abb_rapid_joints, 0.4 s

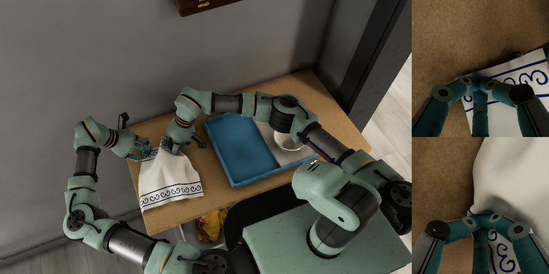R joints 83 -8 -82 59 -119 89 130, 536 193 23, 0 34 -94, 0 94 34, 0, tips 0 -5 145, 5 3 147, -5 3 147. L joints 71 48 -65 69 -104 102 -105, 569 284 21, -1 -58 -82, 0 -82 58, 0, tips 0 5 147, 5 -3 147, -5 -3 146. Torso joints 252. Base. Camera -74 246 1006, 53 -15 -84, -35 -94 -5
T_ROB_R: MoveAbsJ [82.7,-8.3,-82.4,59.5,-119.3,89.4,129.7], vmax, fine, tool0;
T_ROB_R: g_MoveTo 0.0;
T_ROB_R: Set_thumb [0.0,-4.8,145.4];
T_ROB_R: Set_index [4.9,3.4,146.8];
T_ROB_R: Set_middle [-4.8,3.4,146.9];
T_ROB_L: MoveAbsJ [70.8,48.4,-65.1,68.9,-103.8,102.1,-104.8], vmax, fine, tool0;
T_ROB_L: g_MoveTo 0.0;
T_ROB_L: Set_thumb [0.0,5.4,146.5];
T_ROB_L: Set_index [4.6,-3.1,147.2];
T_ROB_L: Set_middle [-5.1,-3.0,146.3];
Set_torso [252.3];
Set_base [0.0,0.0,0.0];

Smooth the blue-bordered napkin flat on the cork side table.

T_ROB_R: MoveAbsJ [82.4,-8.6,-82.5,59.1,-119.4,89.1,129.7], vmax, fine, tool0;
T_ROB_R: g_MoveTo 47.2;
T_ROB_R: Set_thumb [0.0,22.6,124.7];
T_ROB_R: Set_index [-30.9,-17.6,110.3];
T_ROB_R: Set_middle [31.0,-17.6,110.4];
T_ROB_L: MoveAbsJ [70.2,48.4,-64.9,69.1,-103.7,101.5,-104.6], vmax, fine, tool0;
T_ROB_L: g_MoveTo 48.6;
T_ROB_L: Set_thumb [0.0,-25.4,122.9];
T_ROB_L: Set_index [-31.9,18.4,108.6];
T_ROB_L: Set_middle [30.3,17.5,109.9];
